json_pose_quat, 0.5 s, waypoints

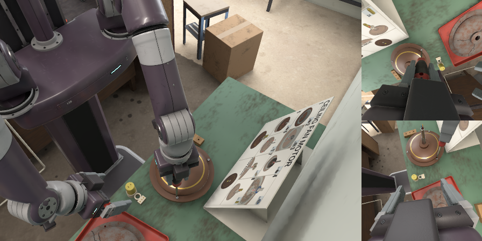R 373 -179 205, 4 57 -82, 100 -7 0, 94. L 474 -45 206, 0 0 -100, -54 -84 0, 33. Base. Camera 679 -282 865, -38 47 -80, 78 63 0
{"right": {"position": [0.373, -0.179, 0.205], "rotation": [0.207, -0.697, -0.650, -0.220], "gripper": 0.094}, "left": {"position": [0.474, -0.045, 0.206], "rotation": [0.001, 0.960, -0.279, -0.001], "gripper": 0.033}, "base": [0.000, 0.000, 0.000]}

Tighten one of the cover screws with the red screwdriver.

{"left": {"position": [0.476, -0.041, 0.206], "rotation": [0.000, 0.994, 0.109, -0.002], "gripper": 0.023}}
